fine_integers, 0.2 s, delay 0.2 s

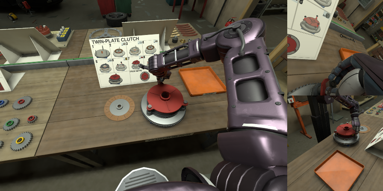R 565 -221 976, 0 0 -100, 67 -75 0, 12, tips 13 26 104, 20 51 105, 5 51 104, -8 34 48, -18 34 44. Base. Head -13 52. Camera 124 -19 1448, 60 -14 -79, -23 -97 0
56477,-22132,97627,-29358,-11183,39,1233,1301,2649,10388,1970,5149,10541,486,5135,10372,-802,3434,4781,-1795,3403,4360,0,0,0,-2310,9070

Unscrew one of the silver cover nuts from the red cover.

56459,-22116,97654,-23882,-20300,-1,0,1384,3394,10180,1890,4640,10393,491,5047,10321,-901,3549,4656,-1797,3521,4246,17,-19,-2,-2310,9070
